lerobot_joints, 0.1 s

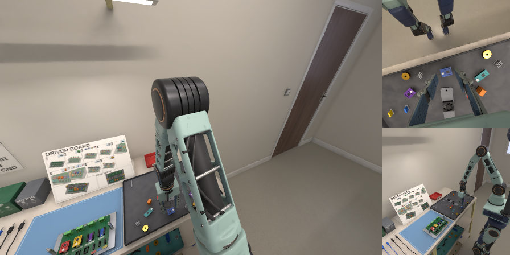R joints -3 28 4 133 -6 19 13, 372 35 58, 0 0 -100, 2 100 0, 51. Torso joints 441. Base. Camera 0 95 742, 78 -38 -51, -44 -90 0
{"j1.pos": -2.6, "j2.pos": 27.9, "j3.pos": 3.7, "j4.pos": 133.4, "j5.pos": -5.7, "j6.pos": 18.6, "j7.pos": 12.5, "grip.pos": 37, "t1.pos": 441.2, "forward.pos": 0.0, "left.pos": 0.0, "turn_left.pos": 0.0}

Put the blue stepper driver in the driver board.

{"j1.pos": -3.7, "j2.pos": 31.0, "j3.pos": 2.7, "j4.pos": 133.5, "j5.pos": -6.1, "j6.pos": 15.3, "j7.pos": 13.4, "grip.pos": 37, "t1.pos": 441.2, "forward.pos": 0.1, "left.pos": 0.1, "turn_left.pos": 0.0}
